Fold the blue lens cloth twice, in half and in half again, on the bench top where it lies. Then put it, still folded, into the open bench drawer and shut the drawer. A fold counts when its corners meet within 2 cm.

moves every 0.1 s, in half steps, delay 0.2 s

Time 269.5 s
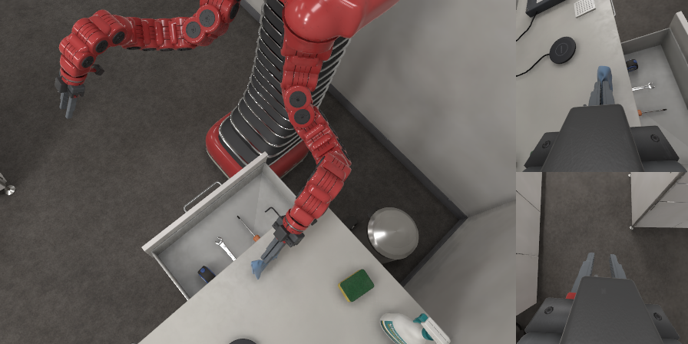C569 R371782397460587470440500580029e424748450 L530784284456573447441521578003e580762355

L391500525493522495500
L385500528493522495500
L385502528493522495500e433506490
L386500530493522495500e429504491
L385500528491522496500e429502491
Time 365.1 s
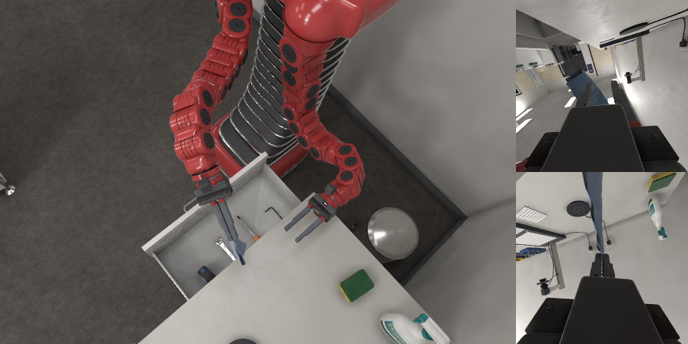C569 R505735289540547421591470528002e486722389 L549780302425508434564482425035e584800386

R463532483
R465530482e466492488 Le500498498
R463528483e458486490
R465526483e450470491 Le498500500
R481514494e467486494
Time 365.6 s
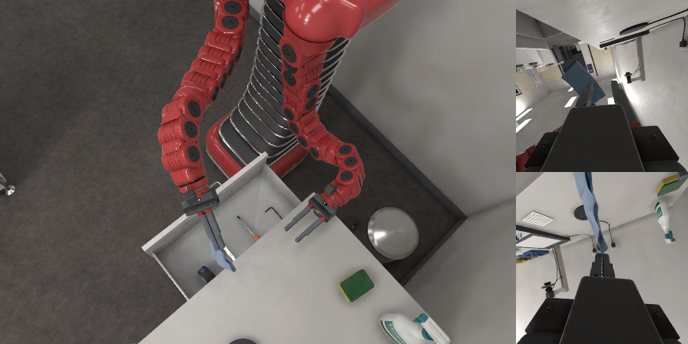C569 R497743285540547421591469528002e480721387 L549780302425508434564482425035e584800386

R499494508
R521474517
R531470522e533526506 Le500500500
R533472522e533510506 L501496504e500500502
R529470522e535498507
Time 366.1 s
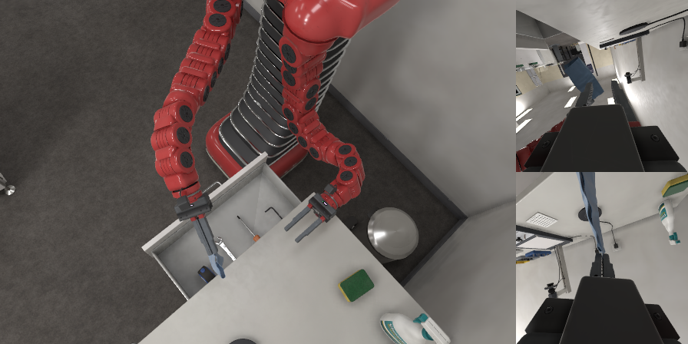C569 R494745283539547421591470528002e475721386 L549780302425508434564482425035e584800386

R529472520
R529470520
R531472520 L500498502
R531470520
R529468520
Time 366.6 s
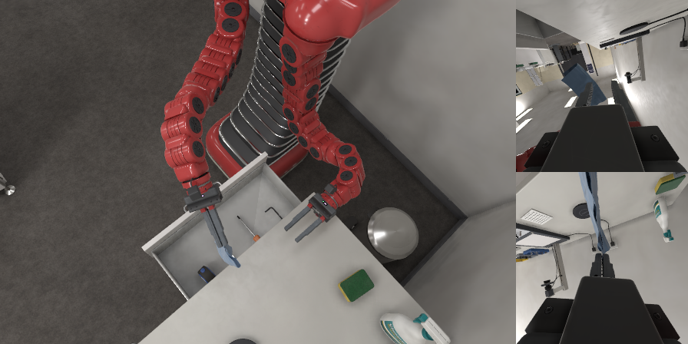C569 R500739287539547421591470528002e482723388 L549780302425508434564482425035e584800386

R529468520
R531470520
R529468518
R529468518
R529470520
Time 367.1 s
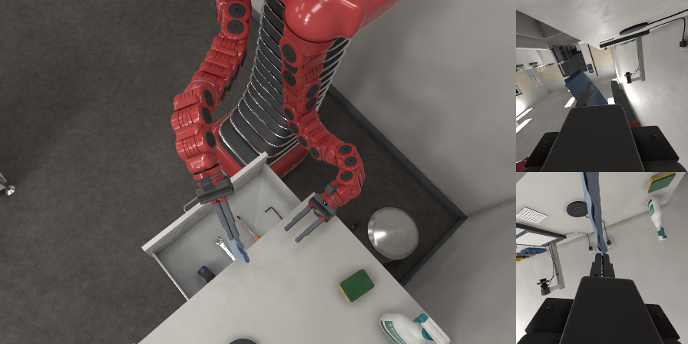C569 R507733291540547421591470528002e486723389 L549780302425508434564482425035e584800386

R525474519
R496502501
R459536477
R426566460
R413578455
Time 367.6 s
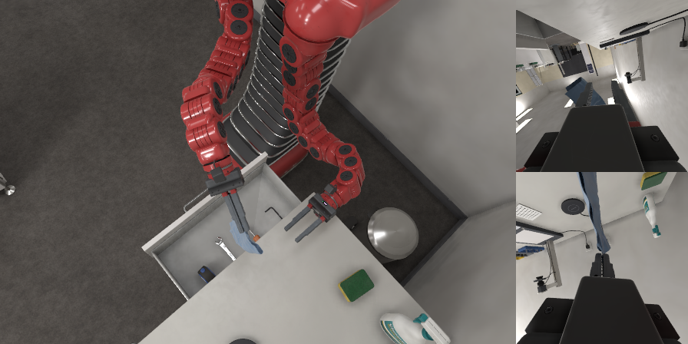C569 R512728294540547421591470528002e490722390 L549780302425508434564482425035e584800386

R415574455e433494481
R453548478e464504489 Le500500500
R507508509e511518505 Le500498498
R555474535e551530515 L501496504
R581460546e561530518
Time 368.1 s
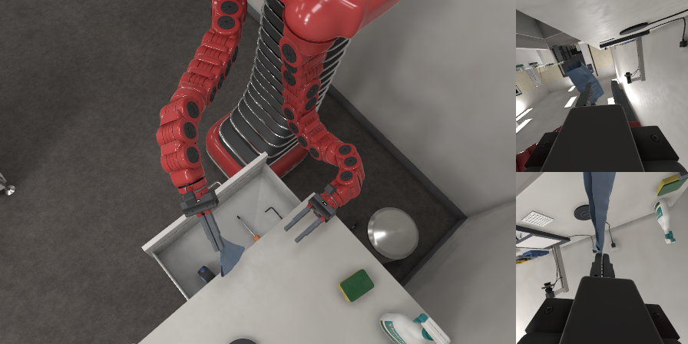C569 R496743284540547421591469528002e478721387 L549780302425508434564482425035e584800386

R583460547e555522517 L501496504
R581460546
R581460546
R574460540e553490519 L500496502
R552472529e540486515
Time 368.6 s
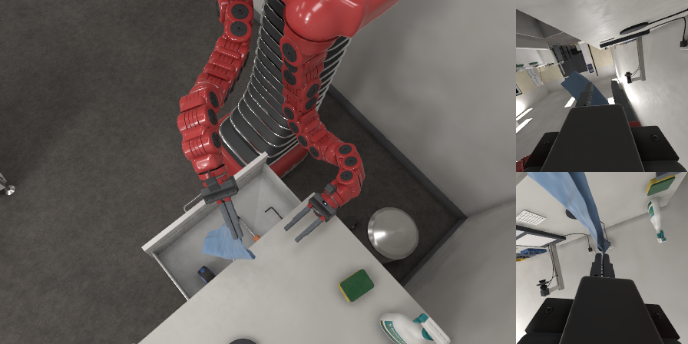C569 R511737292539547421591470527002e489728391 L549780302425508434564482425035e583800386

R524486517e523488509
hold
hold
hold
hold
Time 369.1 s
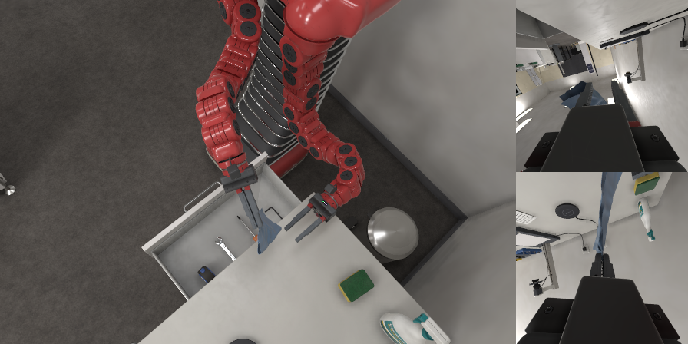C569 R520732297540547421591470528002e496727394 L549780302425508434564482425035e583800386

hold
hold
hold
hold
hold
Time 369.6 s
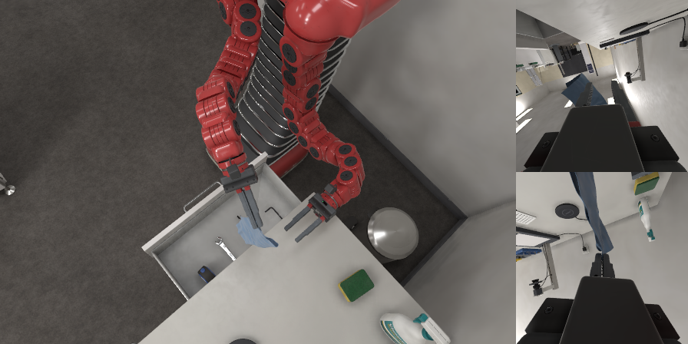C569 R520732297540547421591470528002e496727394 L549780302425508434564482425035e583800386

hold
hold
hold
hold
hold
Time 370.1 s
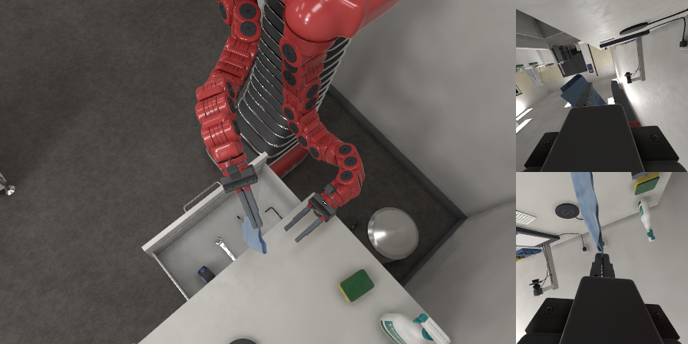C569 R520732297540547421591470528002e496727394 L549780302425508434564482425035e583800386

hold
hold
hold
hold
hold
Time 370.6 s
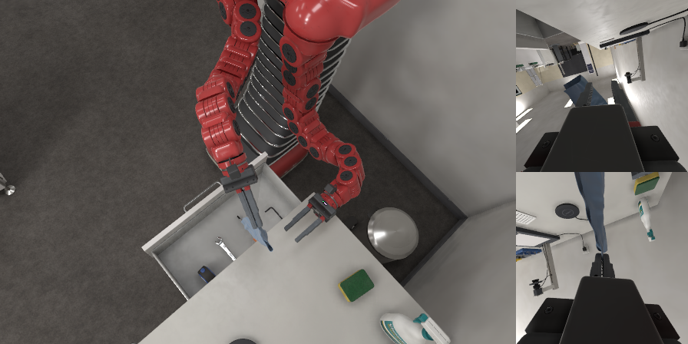C569 R520732297540547421591470528002e496727394 L549780302425508434564482425035e583800386

hold
hold
hold
hold
hold
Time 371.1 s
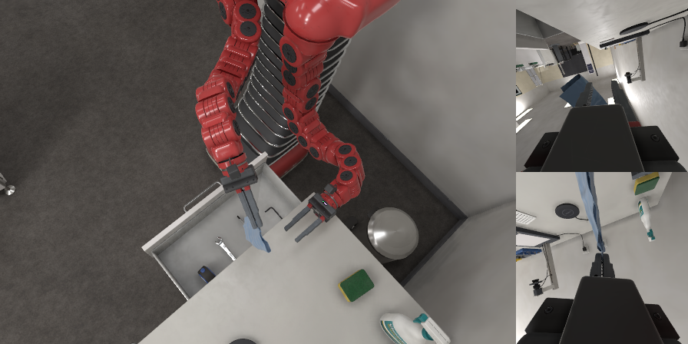C569 R520732297540547421591470528002e496727394 L549780302425508434564482425035e583800386

hold
hold
hold
hold
hold
